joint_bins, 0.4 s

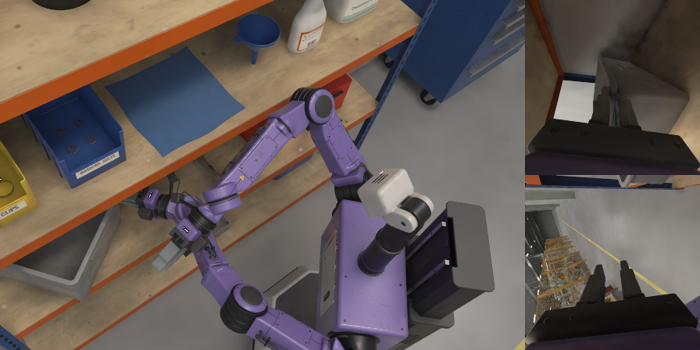R joints 143 24 58 103 108 24 105, 543 75 335, 54 67 -51, -27 -43 -86, 28. L joints 99 -16 61 52 11 58 0, 723 -160 175, 97 -16 -18, -18 3 -98, 14. Torso joints 384. Camera 406 487 1475, -5 -52 -85, -99 -11 13

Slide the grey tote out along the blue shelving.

128 128 128 128 128 128 128 76 143 145 126 173 118 141 140 1 128
